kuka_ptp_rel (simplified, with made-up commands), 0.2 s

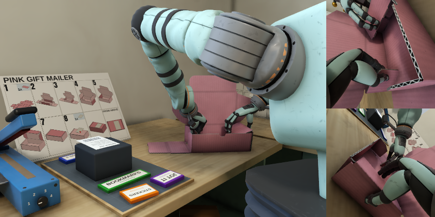R joints 102 59 -114 102 -25 12 100, 517 -94 857, 14 16 -98, 23 96 19, 55, tips 13 4 105, 17 70 106, 4 73 105. L joints 113 40 -130 94 -21 -11 110, 582 53 842, 44 3 -90, -22 97 -8, 0, tips 13 -34 104, 18 -43 106, 3 -43 105. Torso joints 206. Base. Camera -319 511 1118, 92 -34 -17, -34 -94 1

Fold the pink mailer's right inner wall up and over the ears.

R: PTP_REL {A1 0.07, A2 -0.05, A3 -0.06, A4 0.01, A5 0.02, A6 -0.05, A7 0.06}
R: GRIP(39.2)
R: SET_thumb({thumb_x 0.0, thumb_y 1.1, thumb_z 0.0})
R: SET_index({index_x 0.0, index_y -0.9, index_z -0.1})
R: SET_middle({middle_x 0.0, middle_y -1.0, middle_z 0.0})
L: PTP_REL {A1 -0.04, A2 0.07, A3 0.03, A4 0.03, A5 -0.05, A6 0.01, A7 -0.02}
